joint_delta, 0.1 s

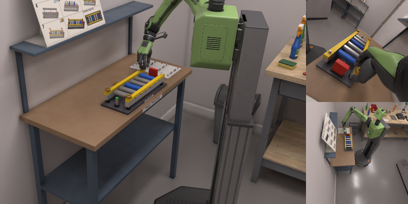R joints -58 113 90 42 54, 374 -398 89, -2 5 -100, 33 94 4, 32, tips 15 25 124, 24 69 125, 7 74 126, -10 40 66. Torso joints 788. Base. Camera 129 1562 964, 8 -87 -49, -99 -13 5

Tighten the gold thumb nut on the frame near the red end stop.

R514509510424549502t500496500i500504500m498496498r500500499 B500500500
